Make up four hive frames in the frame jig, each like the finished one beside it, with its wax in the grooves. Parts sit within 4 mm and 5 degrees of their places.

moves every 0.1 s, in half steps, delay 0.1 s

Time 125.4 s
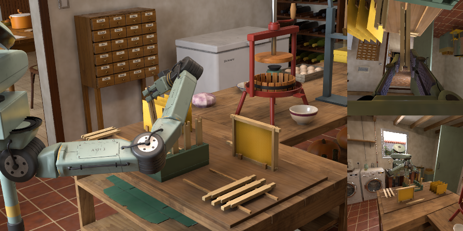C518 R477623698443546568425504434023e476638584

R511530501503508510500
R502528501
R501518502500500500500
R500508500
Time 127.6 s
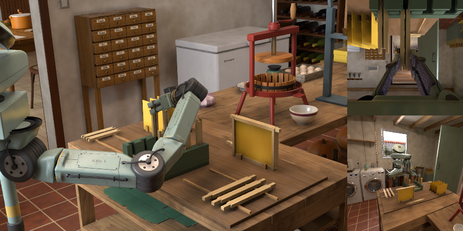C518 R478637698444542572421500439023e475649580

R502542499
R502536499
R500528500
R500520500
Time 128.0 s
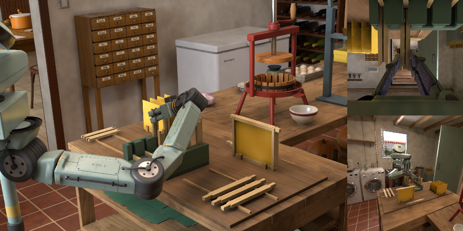C518 R478645698444542572421500439023e474653579

R502510499
R502504499
R502504499
hold
hold
R500500500
hold
hold
hold
R500500500
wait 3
R500500500500500500515
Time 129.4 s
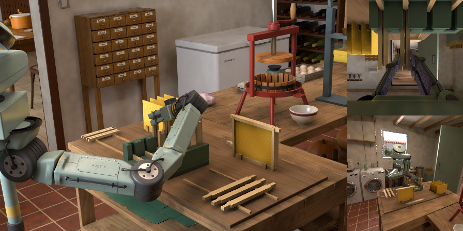C518 R478646698444542572421500439023e474654579

R500500500500500500506
hold
hold
R500496500
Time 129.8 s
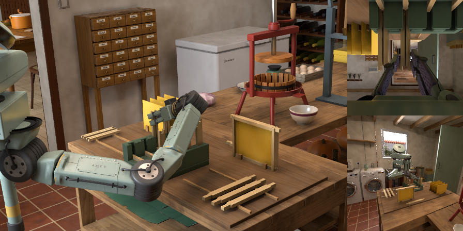C518 R478646698444542572421500439029e474654579

R500486500
R500474500
R498460501
R494454502499498496500
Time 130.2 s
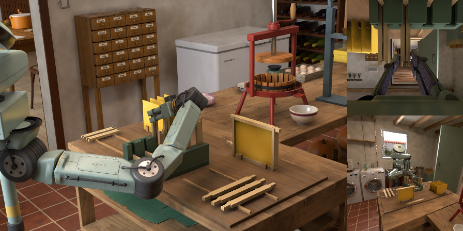C518 R478641698444542572421500439029e475650580

R484464501499494490500
R470478503499488484500
R452496508498480473500
R433510514496474466500
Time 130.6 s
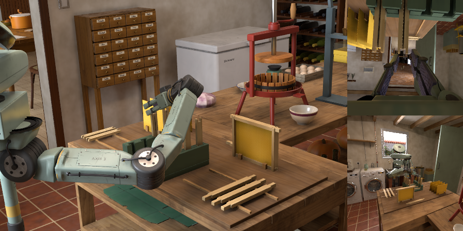C518 R472636699444550566427508432029e476643582

R427520520496472459500
R424526524495470458500
R423528528495468456500e501462550
R425528536495470458503e496462562
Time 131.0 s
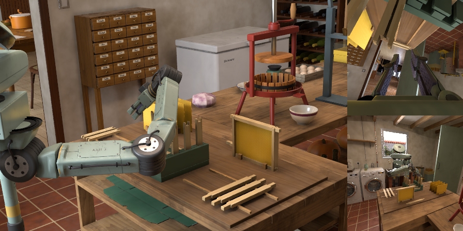C518 R456641704449569552449525417029e476635590

R424526544495470458500
R429522547495470458496
R427520550495468456500
R433520548495470458500
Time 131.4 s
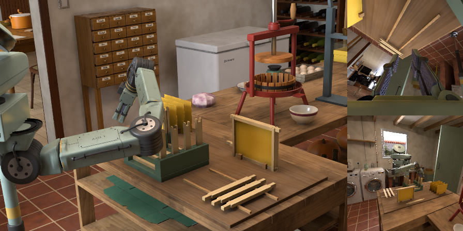C518 R440646714464585538480533408027e473625606

R436518549495470458500
R443514547495470458500
R445512546497470457500
R445512546497470457500
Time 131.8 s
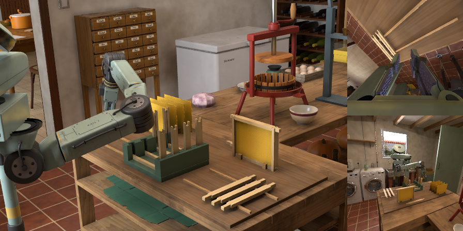C518 R427650724485594529512531406027e465614624

R446516548497470455500
R450518549495470458500
R453520550495470458500
R457524551497470457500
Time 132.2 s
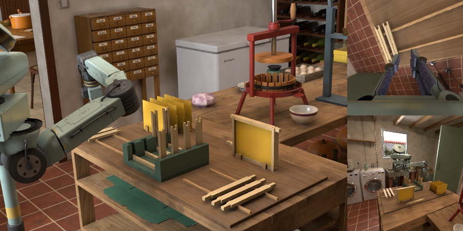C518 R417653735510597524541518411027e452606641

R456528553498470459500
R462534547497476463500
R473542534498482473500
R483546520499488484500
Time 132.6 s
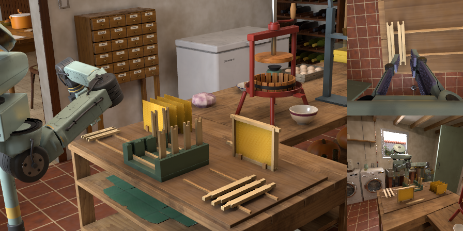C518 R408661745530592525560502420026e438606653

R494540508500494492500
R498530501
R500518500
R500508500
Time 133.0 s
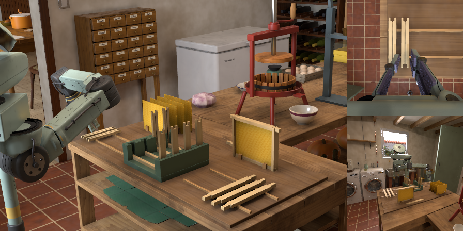C518 R408667746533591526562500422026e437608655

hold
hold
R500502500e502492501
R500510500
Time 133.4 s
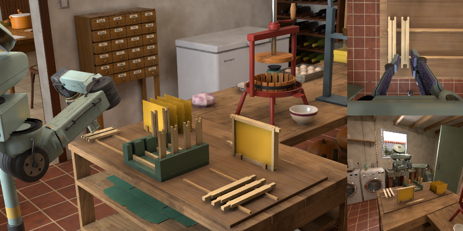C518 R408668746533591526562500422026e438608655

R500524500
R500540500
R500542500
R498536501
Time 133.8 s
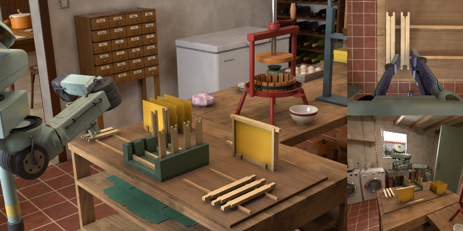C518 R408675746533591526562500422027e438610656

R500524500
R500512500
hold
hold
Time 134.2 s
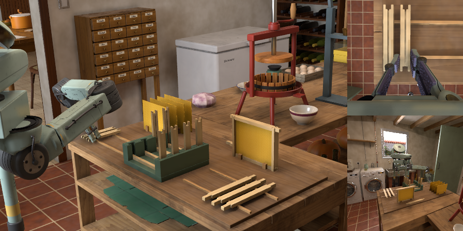C518 R408678746533591526562500422026e438612656

R500500500502500501473
hold
R500500500500500500500
hold
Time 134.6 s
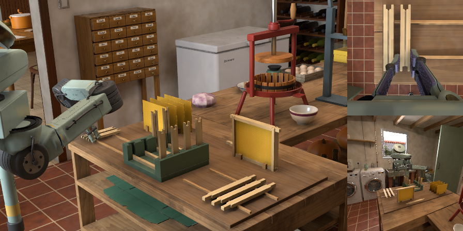C518 R408678746533591527562501422024e439612656

hold
hold
hold
hold
R501486498
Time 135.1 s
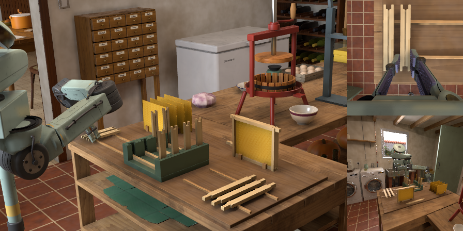C518 R408678746533591527562501422023e439612656

R503470497
R508450491500504506500
R518436484500512515500
R535420470502520527500
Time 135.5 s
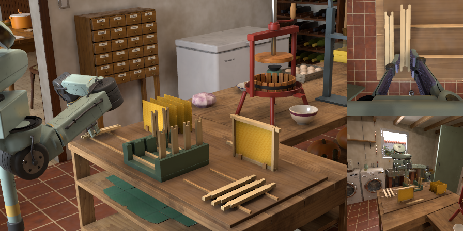C518 R409670745530592526560503420023e440609654

R546414459505526536500
R552420453505528542500
R556428449503530545500
R555438448503530545500
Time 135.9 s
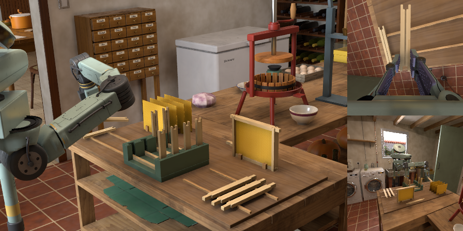C518 R420651734507596526538522410023e454605638

R555442448503532545500
R553452448503532543500
R554458446503532545500
R554462444503530545500
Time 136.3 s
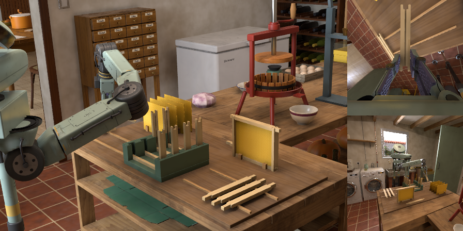C518 R430641724485594530511531406023e463607625

R554462444503530545500
R551468442505530542500
R551470440505532544500e532552415
R551472440503532545500
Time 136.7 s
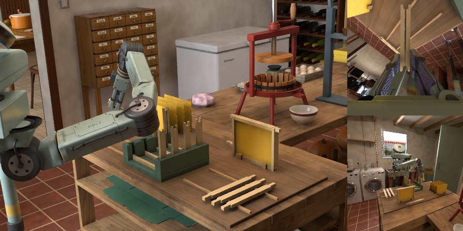C518 R443632710462583541474533409023e473617602

R550476445503528545500
R552476451505528544500
R555474454505530542500
R554474456503530543500
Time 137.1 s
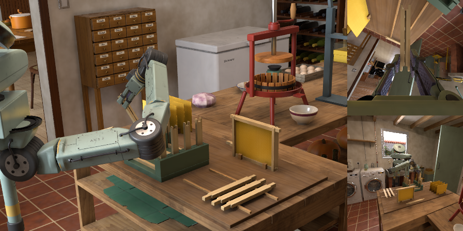C518 R454627699448566554445523419023e476628586

R552478459505530542500
R548488464504526539500
R541498471504522534500
R533510479504518526500
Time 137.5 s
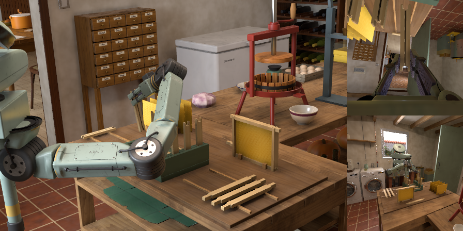C518 R464624691443548567426506433023e475637574

R523522487501512516500e493544477
R513526494500506508500e495534491
R506526498e496520489
R502518499e498510494
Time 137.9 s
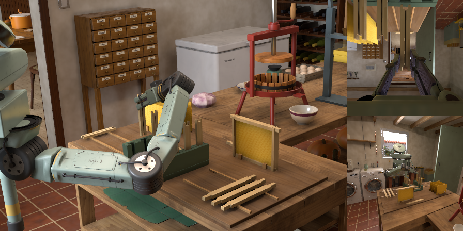C518 R467629689444542571422501438023e474644570

R500508500
hold
hold
hold
